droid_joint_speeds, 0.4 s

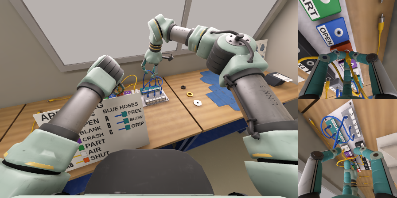R joints 106 7 -98 56 -108 99 55, 642 -13 253, 17 11 -98, -80 59 -8, 37, tips 0 -26 146, 23 14 146, -23 13 147. L joints 98 -15 130 55 52 70 -23, 680 230 60, 17 -9 -98, 84 53 10, 7, tips 0 12 144, 9 -6 143, -9 -6 143. Torso joints 392. Base. Head 0 46. Camera 106 0 578, 69 0 -72, 0 -100 0

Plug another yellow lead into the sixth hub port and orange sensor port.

[0.01, 0.01, 0.00, 0.04, 0.00, 0.00, 0.03, 0.74, 0.000, 0.000, 0.000, 0.000, 0.000, 0.000, 0.000, 0.000, 0.000, 0.03, -0.02, -0.01, 0.06, 0.01, 0.01, -0.03, 0.83, 0.000, 0.000, 0.000, 0.000, 0.000, 0.000, 0.000, 0.000, 0.000, 0.000, 0.000, 0.000, 0.000, 0.00, 0.00]
